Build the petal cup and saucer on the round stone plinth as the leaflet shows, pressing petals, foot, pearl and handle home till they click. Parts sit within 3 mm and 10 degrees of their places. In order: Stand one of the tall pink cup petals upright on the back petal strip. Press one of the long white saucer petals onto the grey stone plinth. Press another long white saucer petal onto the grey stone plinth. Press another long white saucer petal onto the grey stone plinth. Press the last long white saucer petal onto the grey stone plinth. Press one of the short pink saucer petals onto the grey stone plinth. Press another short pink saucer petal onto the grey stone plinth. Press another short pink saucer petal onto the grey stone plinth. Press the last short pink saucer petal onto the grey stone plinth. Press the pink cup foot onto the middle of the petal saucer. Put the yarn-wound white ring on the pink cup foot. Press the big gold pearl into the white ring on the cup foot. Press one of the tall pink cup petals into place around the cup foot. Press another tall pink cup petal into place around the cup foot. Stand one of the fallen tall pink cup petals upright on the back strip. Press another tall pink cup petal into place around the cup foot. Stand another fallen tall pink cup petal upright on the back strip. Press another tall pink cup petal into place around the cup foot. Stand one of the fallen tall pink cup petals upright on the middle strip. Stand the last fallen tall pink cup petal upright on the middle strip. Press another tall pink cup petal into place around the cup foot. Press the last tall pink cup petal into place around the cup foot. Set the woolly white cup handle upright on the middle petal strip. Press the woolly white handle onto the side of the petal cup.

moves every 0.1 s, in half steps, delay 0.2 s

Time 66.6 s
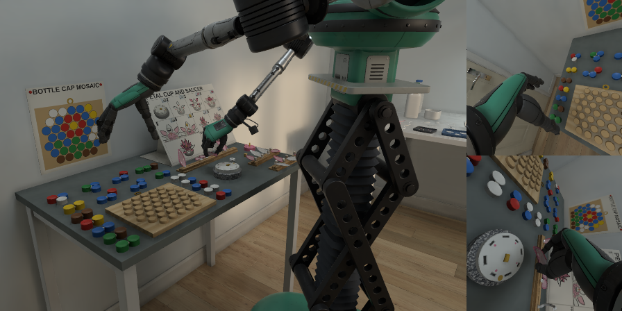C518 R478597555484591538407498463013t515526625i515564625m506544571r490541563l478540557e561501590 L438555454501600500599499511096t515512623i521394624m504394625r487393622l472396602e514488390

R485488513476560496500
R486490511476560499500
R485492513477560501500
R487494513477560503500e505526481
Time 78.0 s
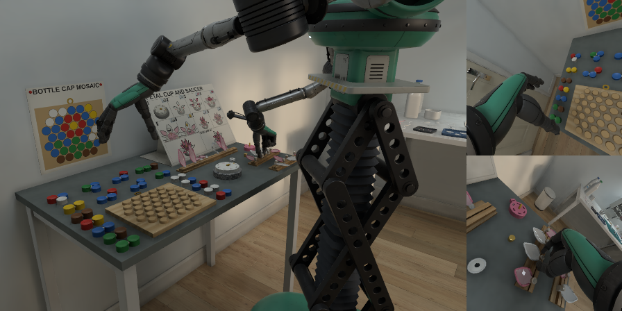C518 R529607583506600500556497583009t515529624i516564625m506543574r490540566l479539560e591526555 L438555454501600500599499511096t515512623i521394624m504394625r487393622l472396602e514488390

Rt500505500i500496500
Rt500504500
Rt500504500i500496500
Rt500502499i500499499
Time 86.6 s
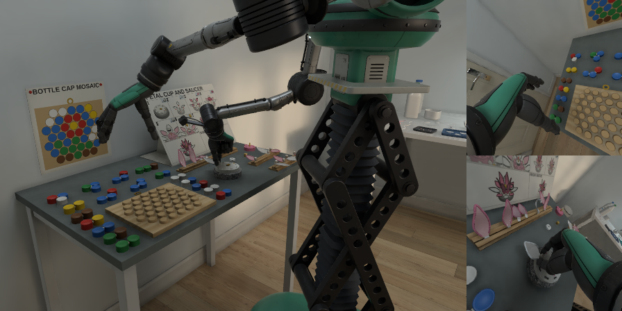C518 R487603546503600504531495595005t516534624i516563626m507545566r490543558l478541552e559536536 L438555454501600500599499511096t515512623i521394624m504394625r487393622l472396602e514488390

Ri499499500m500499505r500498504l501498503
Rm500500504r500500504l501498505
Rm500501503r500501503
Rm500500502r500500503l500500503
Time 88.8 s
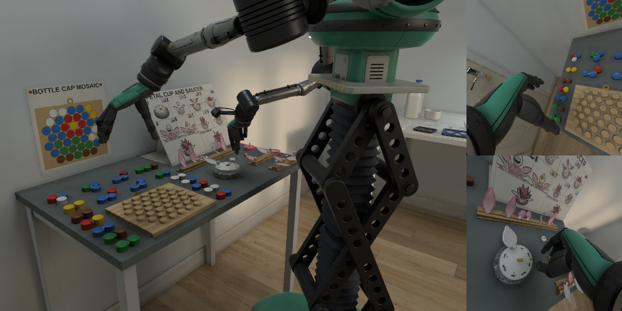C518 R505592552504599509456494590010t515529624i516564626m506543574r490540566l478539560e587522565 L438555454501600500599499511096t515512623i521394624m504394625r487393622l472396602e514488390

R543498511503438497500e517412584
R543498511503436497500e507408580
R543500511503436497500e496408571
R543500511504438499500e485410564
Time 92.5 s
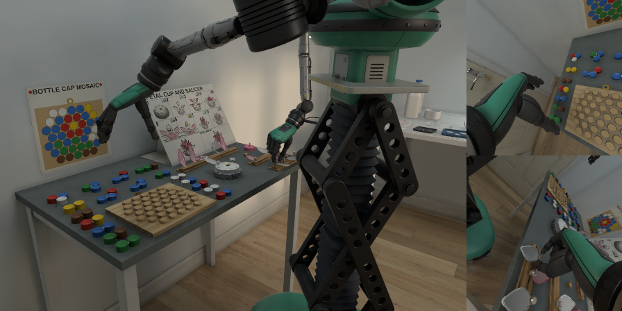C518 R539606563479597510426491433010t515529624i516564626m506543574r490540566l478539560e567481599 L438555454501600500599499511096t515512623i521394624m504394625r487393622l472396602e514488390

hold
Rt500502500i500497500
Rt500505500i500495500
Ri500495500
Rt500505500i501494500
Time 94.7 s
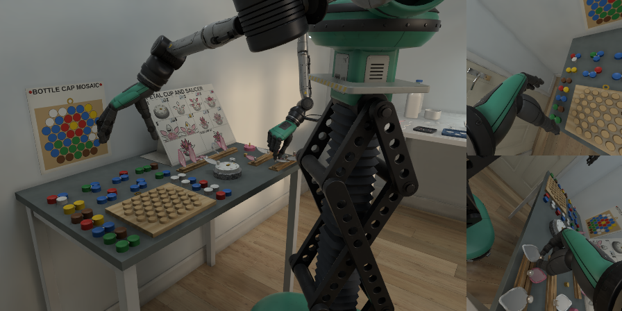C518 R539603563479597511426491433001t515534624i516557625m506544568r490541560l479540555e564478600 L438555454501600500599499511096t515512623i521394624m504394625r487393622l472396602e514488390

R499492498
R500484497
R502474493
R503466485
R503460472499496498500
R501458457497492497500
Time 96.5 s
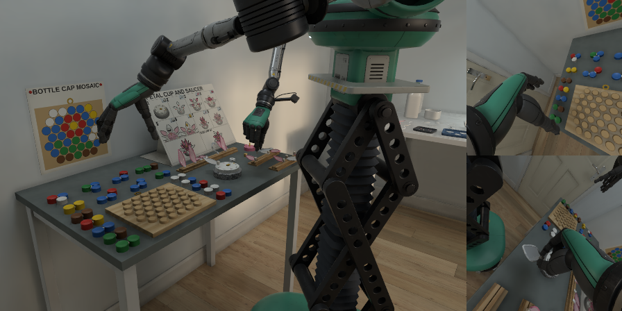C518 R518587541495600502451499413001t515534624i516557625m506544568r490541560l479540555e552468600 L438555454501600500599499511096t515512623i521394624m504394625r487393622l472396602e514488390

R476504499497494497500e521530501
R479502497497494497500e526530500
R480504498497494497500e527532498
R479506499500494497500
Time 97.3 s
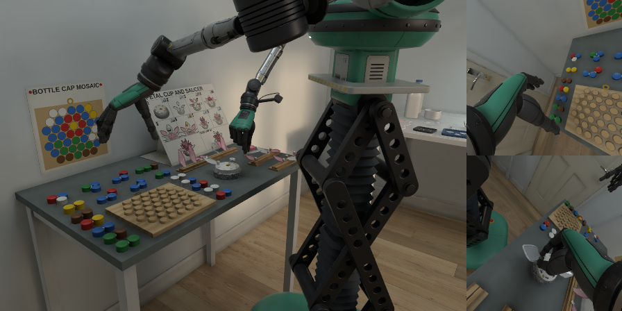C518 R507589541500600502459502409001t515534624i516557625m506544568r490541560l479540555e560480599 L438555454501600500599499511096t515512623i521394624m504394625r487393622l472396602e514488390

R469534500
R482532500500498500500
R494526499
R500516500
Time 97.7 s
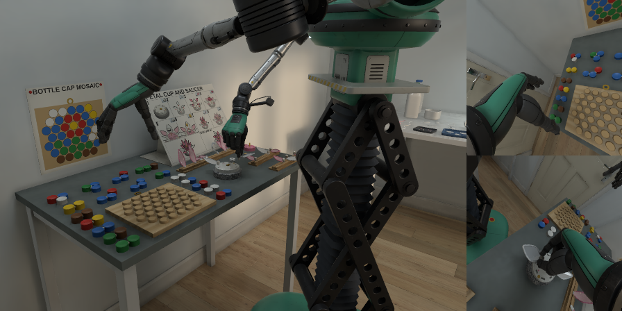C518 R502594541502600502462502408001t515534624i516557625m506544568r490541560l479540555e562492595 L438555454501600500599499511096t515512623i521394624m504394625r487393622l472396602e514488390

R500508500
R500502500
hold
hold
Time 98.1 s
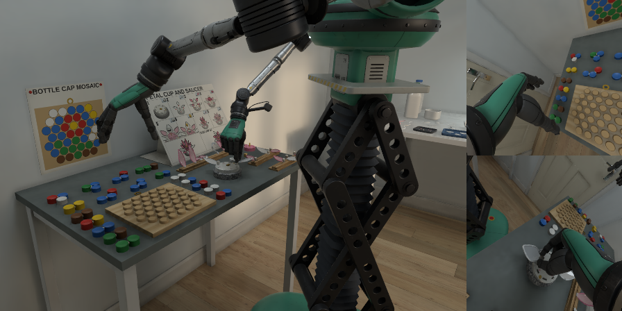C518 R501597541502600502462502408001t515534624i516557625m506544568r490541560l479540555e563494594 L438555454501600500599499511096t515512623i521394624m504394625r487393622l472396602e514488390

R500500500503500500500t500507498i501494498m500500499r499501499l500500499
R497504503507498505500m500501498r499501498
R496506501508498506500t500508498l500501498
R497506500m500500498
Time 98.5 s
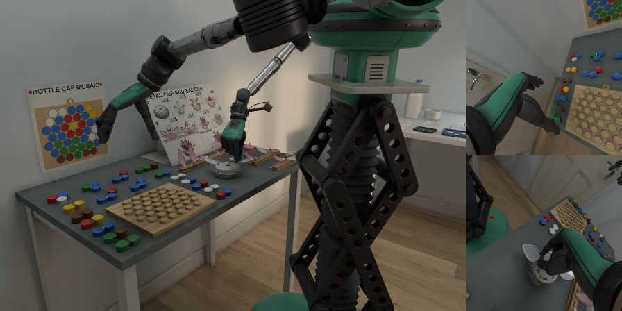C518 R501598541501600504462504407001t515535624i516557625m506544567r490542559l478540554e562494594 L438555454501600500599499511096t515512623i521394624m504394625r487393622l472396602e514488390

R499506498t501507498r500500499
R500506500
R500508500
R500510500
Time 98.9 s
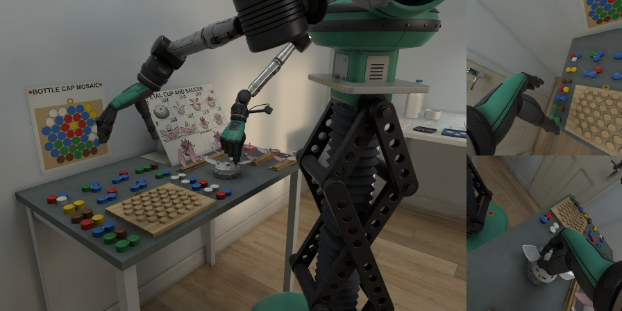C518 R501599541499600506463505407000t515535624i516557625m506544565r490542558l478541553e562495594 L438555454501600500599499511096t515512623i521394624m504394625r487393622l472396602e514488390

R500512500
R500510500
R500510500
R500512500
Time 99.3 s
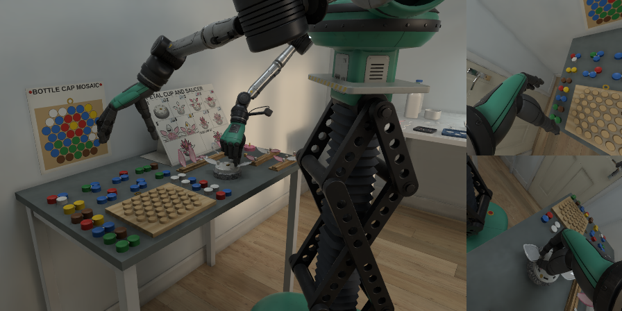C518 R501602541499600506463505407000t515535624i516557625m506544565r490542558l478541553e563497593 L438555454501600500599499511096t515512623i521394624m504394625r487393622l472396602e514488390

R500510500
R500498500
hold
hold
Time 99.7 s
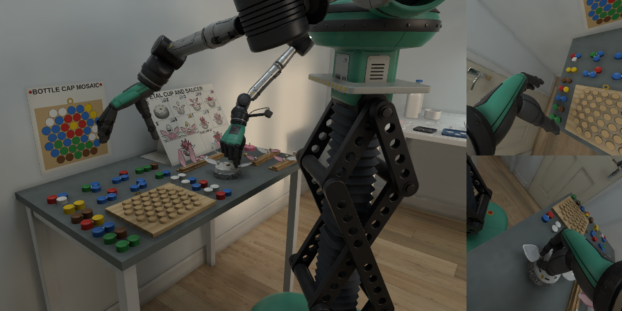C518 R501602541499600506463505407001t515534624i516556625m506544565r490542558l478541553e563498592 L438555454501600500599499511096t515512623i521394624m504394625r487393622l472396602e514488390

hold
hold
hold
R498500501t500505499i500497499
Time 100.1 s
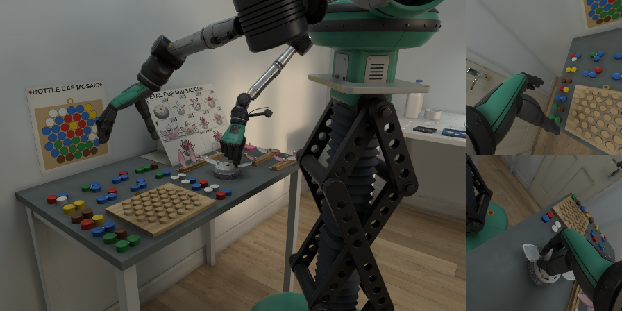C518 R501602541499600506463505407001t515534624i516556625m506544565r490542558l478541553e563498592 L438555454501600500599499511096t515512623i521394624m504394625r487393622l472396602e514488390

Rt500501500i500499500
Rt500499500i500501500
Rt500498500i500502500
Rt500498500i500502500
Rt500498500i500502500
Rt500499500
hold
Ri499502500m500500502r500499502l500499501
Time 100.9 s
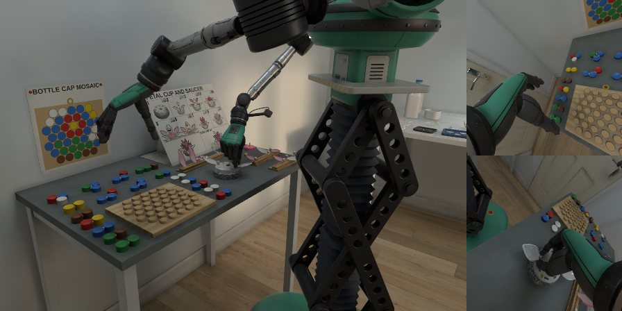C518 R500602541499600506463505407005t515531624i516559625m506544565r490542558l478541553e563498592 L438555454501600500599499511096t515512623i521394624m504394625r487393622l472396602e514488390

Rm500501503r500500502l500499504
Ri499502500m500500504r500497504l500499503
Rm500501504r500498504l500500503
Rm500500502
Rm500500502r500500502l501500502
Rm500500502r500500502
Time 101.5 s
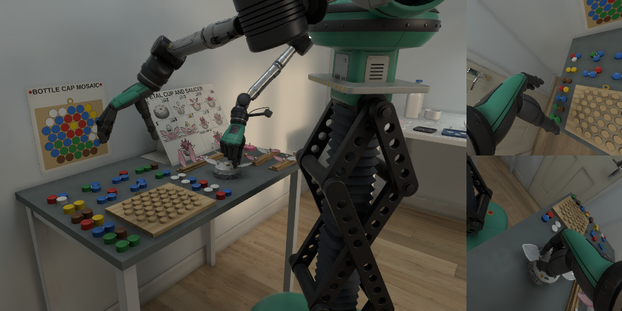C518 R500602541499600506463505407007t515531624i515562625m506545570r490539563l478540557e563498592 L438555454501600500599499511096t515512623i521394624m504394625r487393622l472396602e514488390

R500496500t500499500i500502500
R500490500m500500502r500500502l500500501
R500480500r500501501
R500470500r500501501
R501460502t500496500i500504500m500499501r500501501l500499501
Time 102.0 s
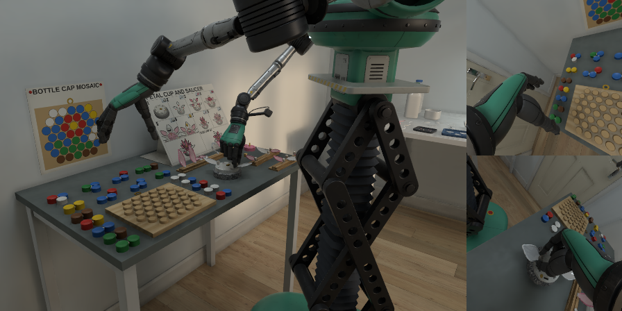C518 R500601541499600506462505407008t515531624i515563625m506545572r490539565l478540558e562496593 L438555454501600500599499511096t515512623i521394624m504394625r487393622l472396602e514488390

R501448502t500494500i500506500
R500442500m500499501
R500446500
R500460500l501500500
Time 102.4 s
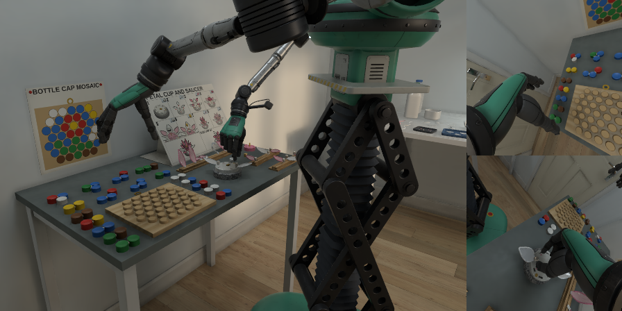C518 R501590541498600506463505407015t515526624i516568625m506544574r490540566l478539559e560486597 L438555454501600500599499511096t515512623i521394624m504394625r487393622l472396602e514488390

R500474500
R500486500
hold
hold
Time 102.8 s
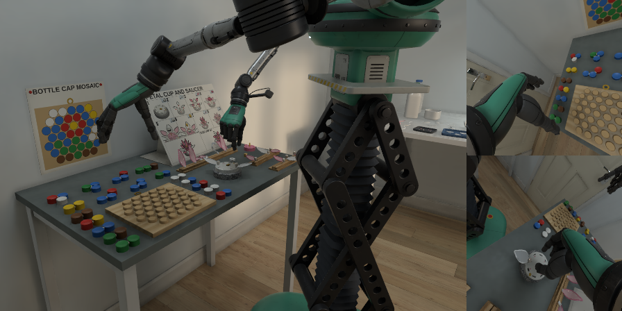C518 R500584541499600506463505407017t515525624i516569625m506543574r490540566l479539559e556478599 L438555454501600500599499511096t515512623i521394624m504394625r487393622l472396602e514488390

hold
hold
R499498496498502501500
R494496489497504503500
R488492479491506505500
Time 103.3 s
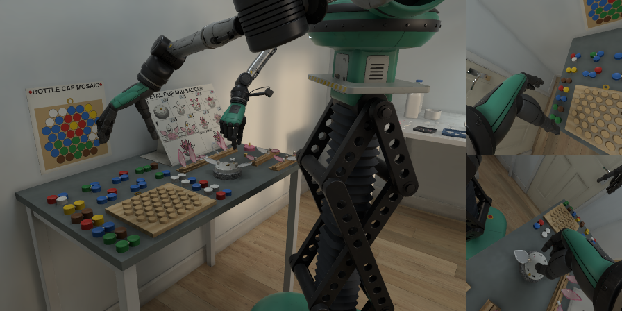C518 R500584541498600505462504407017t515525624i516569625m506543574r490540566l479539559e556478599 L438555454501600500599499511096t515512623i521394624m504394625r487393622l472396602e514488390

R481488471487510506500
R475484466481514508500
R467480460476520509500
R460474458475524510500
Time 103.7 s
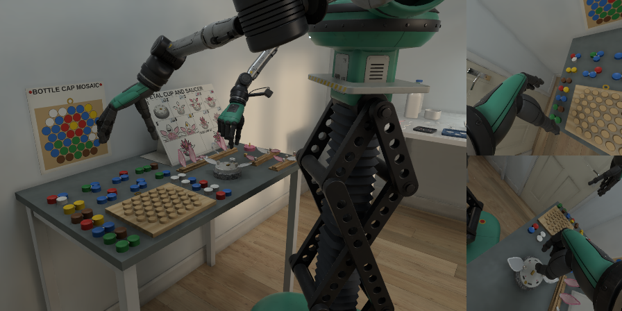C518 R497581535495600497456495410017t515525624i516569625m506543574r490540566l479539559e558480599 L438555454501600500599499511096t515512623i521394624m504394625r487393622l472396602e514488390

R452468457472528513500
R445464462467532514500e527540488
R439462470467538514500
R434458479467544514500
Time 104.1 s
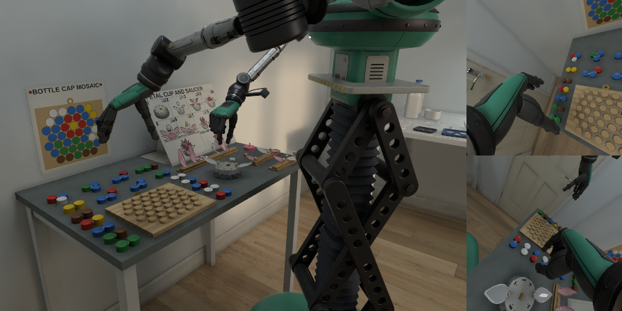C518 R487575527485597479441474423017t515525624i516569625m506543574r490540566l479539559e562487597 L438555454501600500599499511096t515512623i521394624m504394625r487393622l472396602e514488390

R433456491468550511500
R433460506468556508500
R434466523469560507500e538548471
R439474542471562503500e545554463
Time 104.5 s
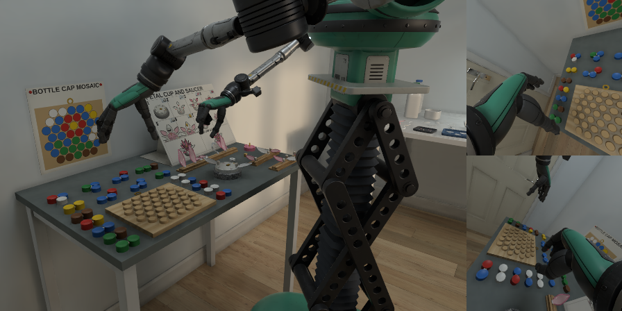C518 R473566525468588466423455455017t515525624i516569625m506543574r490540566l479539559e568496593 L438555454501600500599499511096t515512623i521394624m504394625r487393622l472396602e514488390

R450486562476564496500e547554459
R461500581482566491500e546552455
R475516601492566484500e545550450
R490530620504564476500e542548447
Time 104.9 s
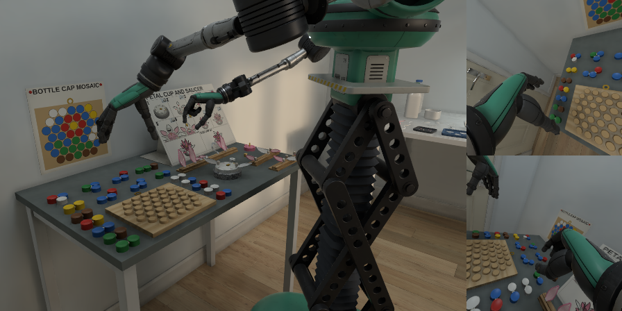C518 R462563537455583468412453501017t515525624i516569625m506543574r490540566l479539559e577506586 L438555454501600500599499511096t515512623i521394624m504394625r487393622l472396602e514488390

R509542630516554469500e535544448
R529546632523538462500e527536454
R543542625528522459500e521528459
R554538616530510455500e515526464
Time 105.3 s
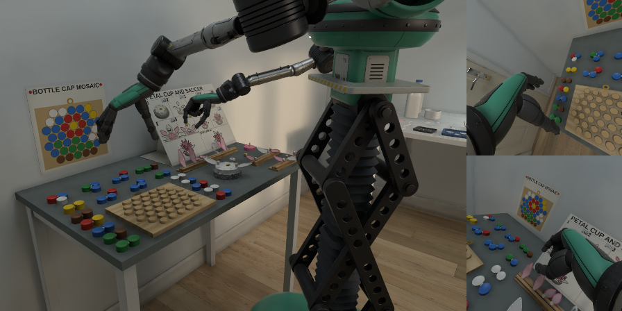C518 R464571563465593490410470532017t515525624i516569625m506543574r490540566l479539559e584514577 L438555454501600500599499511096t515512623i521394624m504394625r487393622l472396602e514488390

R562532604529500453500e509522470
R570528595523492452500e507520474
R574520584519484453500e505516475
R580516572513476456500e504516476
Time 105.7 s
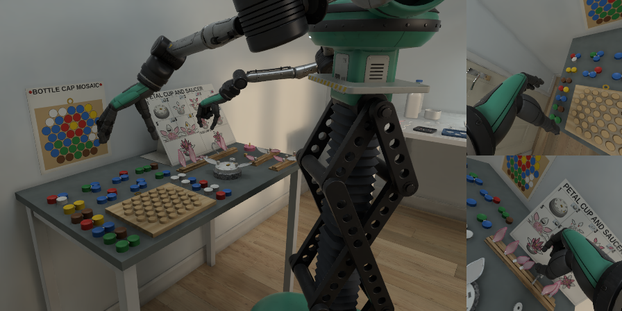C518 R478579585497600507405495530017t515525624i516569625m506543574r490540566l479539559e587518570 L438555454501600500599499511096t515512623i521394624m504394625r487393622l472396602e514488390

R581512558506470456500e503514479
R582512543499466462500e502514480
R579508530493462467500e502512480
R577504522488460473500e502510480
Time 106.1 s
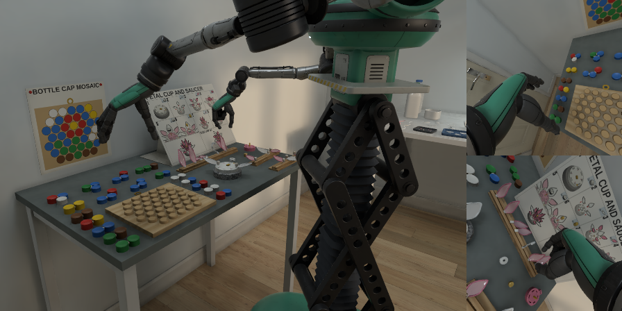C518 R498582598525596513403525508017t515525624i516569625m506543574r490540566l479539559e588521566 L438555454501600500599499511096t515512623i521394624m504394625r487393622l472396602e514488390

R574500514483458480500e502510480
R569498508480456485500e500510482
R564496502480454491500e499510483
R557494497477454498500e500510484
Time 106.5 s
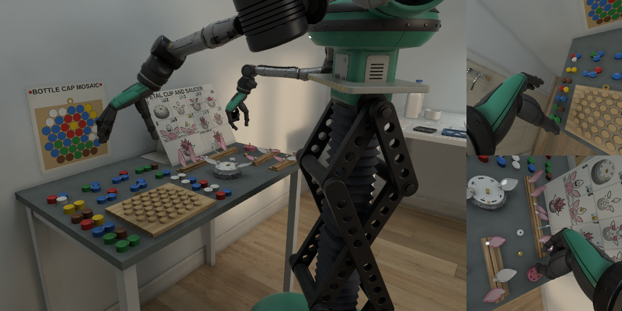C518 R512582600533594511409535479017t515525624i516569625m506543574r490540566l479539559e589523561 L438555454501600500599499511096t515512623i521394624m504394625r487393622l472396602e514488390

R552494494480456504500e502508483
R546492493481460508500e500508484
R542490491480462511500e500506484
R536490491481464515500e500506487
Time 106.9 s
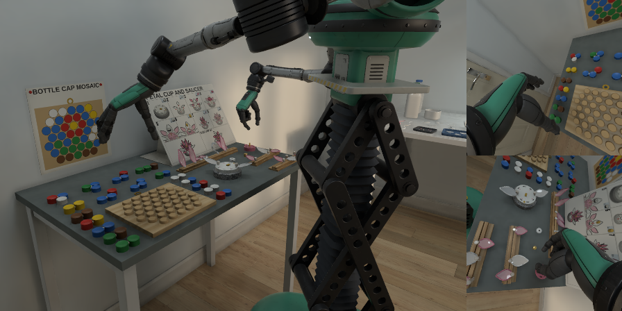C518 R522581598528596507419527448017t515525624i516569625m506543574r490540566l479539559e590525558 L438555454501600500599499511096t515512623i521394624m504394625r487393622l472396602e514488390

R532492489484468516500e501506489
R528492490487472516500e501504489
R524492491488474517500e500504490
R519492492490478516500e499502493
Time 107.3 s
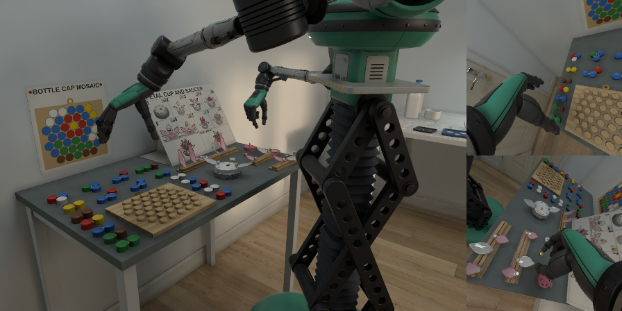C518 R529579596514599500433510426017t515525624i516569625m506543574r490540566l479539559e590526555 L438555454501600500599499511096t515512623i521394624m504394625r487393622l472396602e514488390

R516494494491482515500e501502494
R512494495493486511500e499502496
R509494495496490508500e499502496
R505496496497494505500
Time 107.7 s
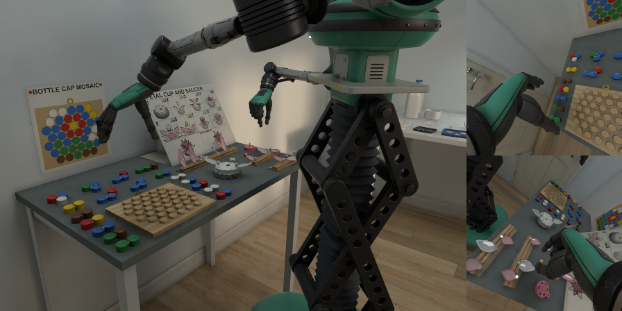C518 R532578595504600496442500419017t515525624i516569625m506543574r490540566l479539559e590527553 L438555454501600500599499511096t515512623i521394624m504394625r487393622l472396602e514488390

hold
R503500500
hold
hold
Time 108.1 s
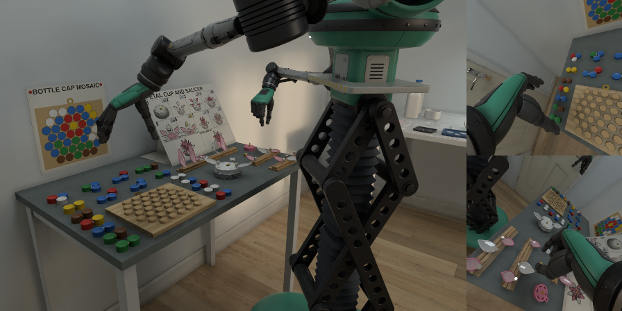C518 R533578594502600495444497417017t515525624i516569625m506543574r490540566l479539559e590527553 L438555454501600500599499511096t515512623i521394624m504394625r487393622l472396602e514488390

R500500500t500501500
R500506500t500505500i500496500
R500514500e508494506
R500524500i500495500e513490513
R500532500t500504499i500496499m500500499r500500499e509494511
R500544500t499500500i499499500m500500501r500500499
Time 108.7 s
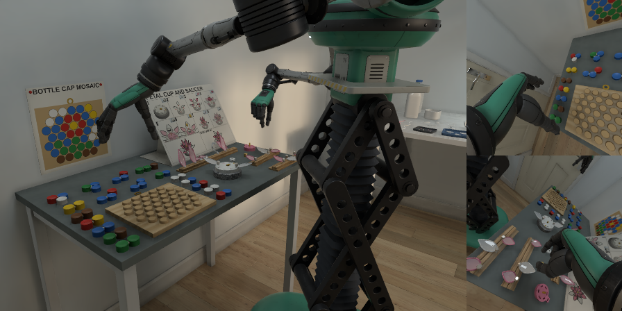C518 R532580594502600495444497417010t515529624i516566625m506543574r490540566l479539559e592526554 L438555454501600500599499511096t515512623i521394624m504394625r487393622l472396602e514488390

R500552500r501500500
R500554500m500500501r500500501
R500550500502500499500t500499500
R500540500r499500500
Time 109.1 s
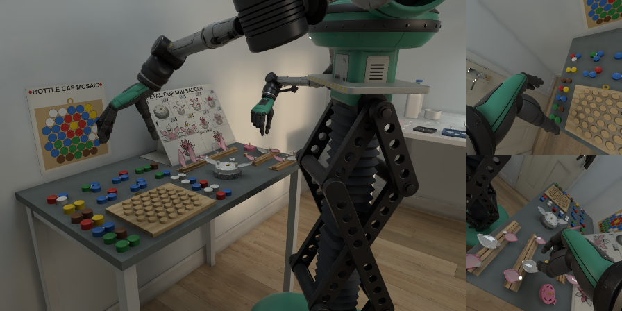C518 R532590594502600495444497417009t515530624i515565625m506543575r491540566l479539559e590526555 L438555454501600500599499511096t515512623i521394624m504394625r487393622l472396602e514488390

R500528500i500499500
R502516499
R500508500
R500504500
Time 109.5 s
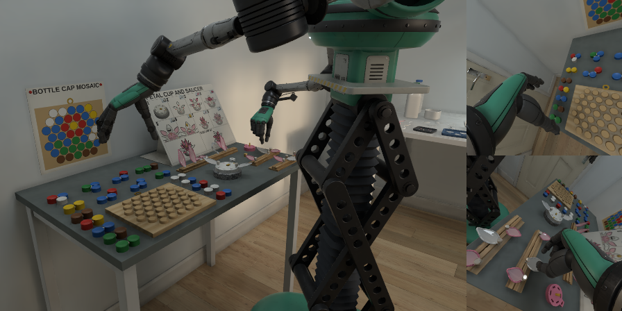C518 R532597594503600495444497417010t515529624i515565626m506543575r490540566l479539559e588527555 L438555454501600500599499511096t515512623i521394624m504394625r487393622l472396602e514488390

hold
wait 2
R504498499
R508498501
R511498501498502501500
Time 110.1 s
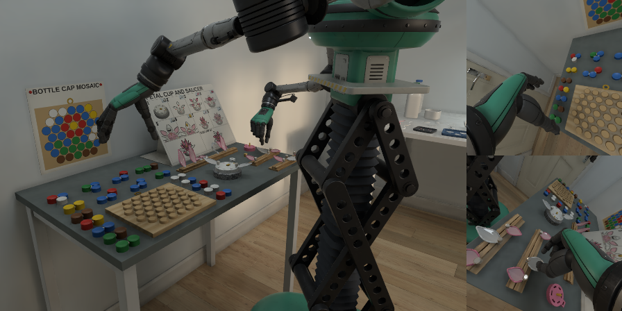C518 R532598594502600495444498417010t515529624i515564626m506543575r490540566l479539559e588527555 L438555454501600500599499511096t515512623i521394624m504394625r487393622l472396602e514488390

R511500501
R508502501
hold
R500502500
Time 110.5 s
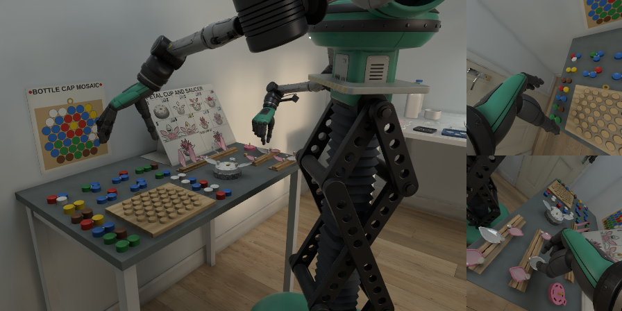C518 R534597594502600495443497418010t515529624i515564626m506543575r490540566l479539559e589527555 L438555454501600500599499511096t515512623i521394624m504394625r487393622l472396602e514488390

hold
hold
hold
R505508496499500498500
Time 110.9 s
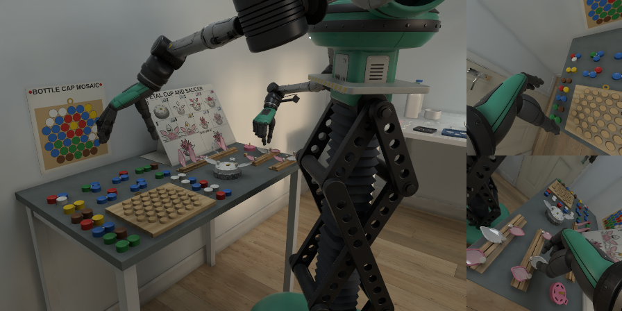C518 R535598594502600495443497418010t515529624i515564626m506543575r490540566l479539559e589527555 L438555454501600500599499511096t515512623i521394624m504394625r487393622l472396602e514488390

R511516494
R511524494499498498500
R508528494
R505528496
R503526497500500497500
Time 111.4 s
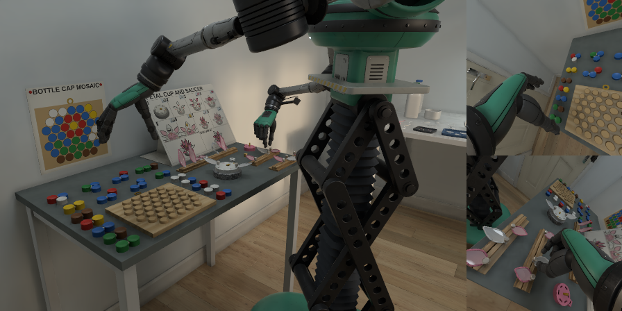C518 R536602593503600494444496418010t515529624i515564626m506543575r490540566l479539559e589527555 L438555454501600500599499511096t515512623i521394624m504394625r487393622l472396602e514488390

R500518500
R500512500500500500500
hold
hold
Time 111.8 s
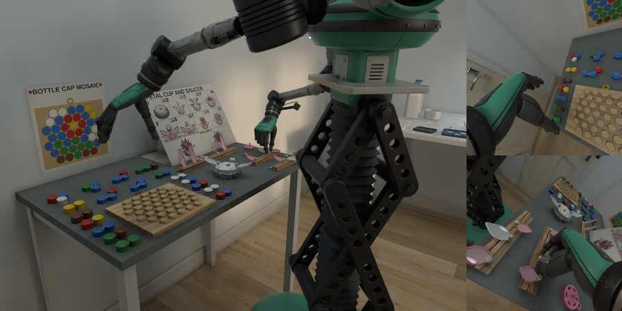C518 R537606593504600494444497417010t515529624i515564626m506543575r490540566l479539559e587527555 L438555454501600500599499511096t515512623i521394624m504394625r487393622l472396602e514488390

hold
R500500500t500505500i500495500
hold
Ri501494500
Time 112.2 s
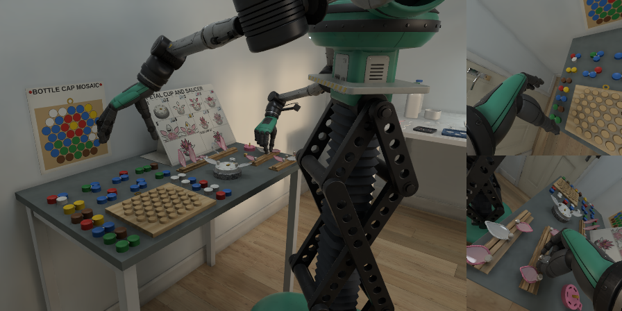C518 R537607593504600494444497418009t515530624i515564626m506543575r490540566l479539559e587527555 L438555454501600500599499511096t515512623i521394624m504394625r487393622l472396602e514488390

Rt500504500i501494500
Rt500504500i501494500
Rt500501500i500498500
Rt501504498i501494497m500500498r500500499l500500499
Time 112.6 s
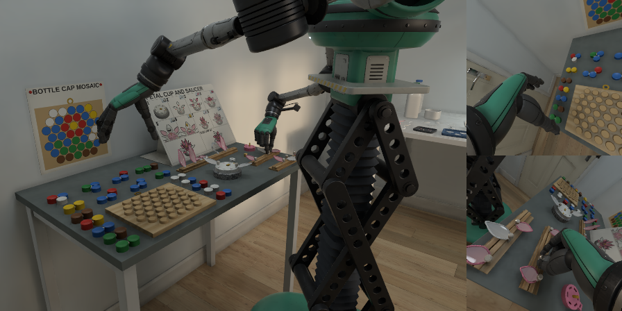C518 R537607593504600494444497418001t515534625i516558626m506543575r490540566l479539559e587527555 L438555454501600500599499511096t515512623i521394624m504394625r487393622l472396602e514488390

Rt501505498m500500497r500500497l500500497
R500496500t501508498i501492498m500500497
R500490500i501494499m500500497r500500497
R500484500t500507499m500500497r500500497l501501498
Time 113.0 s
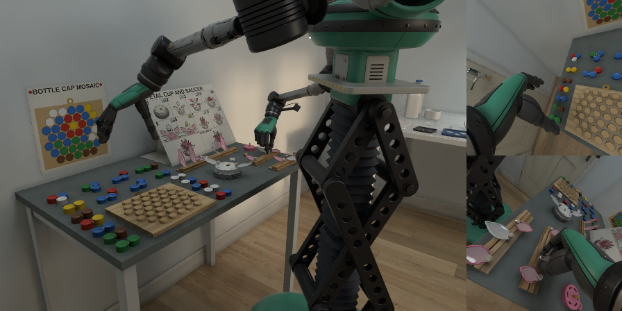C518 R537607593504600494444497418001t515534624i516557625m506543572r490540564l478539557e587527555 L438555454501600500599499511096t515512623i521394624m504394625r487393622l472396602e514488390

R500480500i501493498m500500497
R500480500
R502486499m500501498r500501498l500500499
R500492500
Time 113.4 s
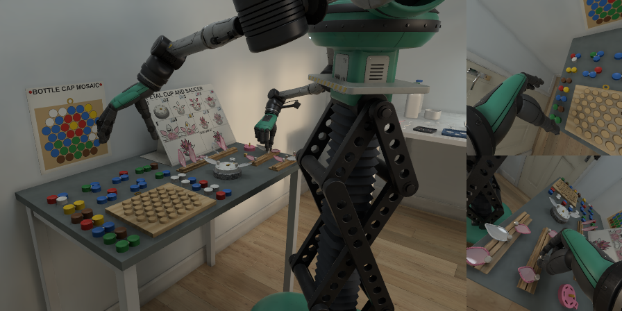C518 R537603593503600494444497418001t515535625i516557626m507543569r490540561l479540555e589527555 L438555454501600500599499511096t515512623i521394624m504394625r487393622l472396602e514488390

hold
hold
hold
hold
Re517484517
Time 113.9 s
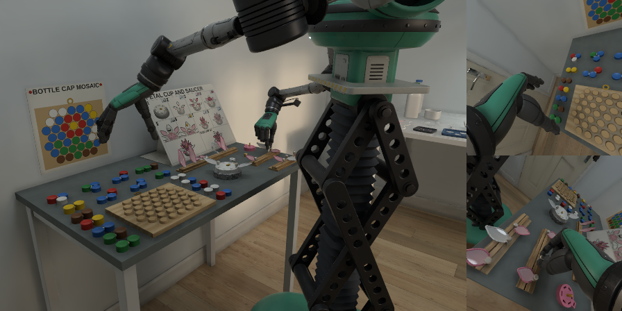C518 R537602593504600494444497418001t515535625i516557626m507544568r490541560l478540554e589527555 L438555454501600500599499511096t515512623i521394624m504394625r487393622l472396602e514488390

R500500497e536464540
R503500497e543448558
Re535442562
Re527440564
